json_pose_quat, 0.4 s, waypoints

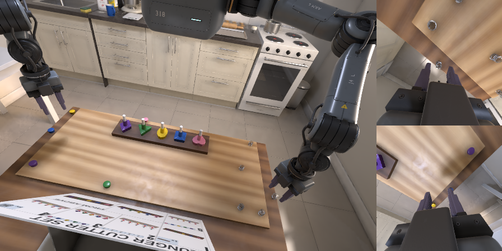R 398 -370 157, 0 0 -100, 77 -64 0, 42. L 477 459 48, 0 0 -100, -84 -54 0, 42. Base. Camera 828 133 604, -73 -4 -69, -16 98 11
{"right": {"position": [0.398, -0.370, 0.157], "rotation": [0.002, 0.906, 0.422, 0.001], "gripper": 0.042}, "left": {"position": [0.477, 0.459, 0.048], "rotation": [0.000, -0.878, 0.479, -0.002], "gripper": 0.042}, "base": [0.000, 0.000, 0.000]}

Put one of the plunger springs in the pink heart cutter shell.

{"right": {"position": [0.398, -0.369, 0.157], "rotation": [0.002, 0.906, 0.423, 0.000]}, "left": {"position": [0.477, 0.461, 0.024], "rotation": [0.000, -0.851, 0.526, -0.002]}}
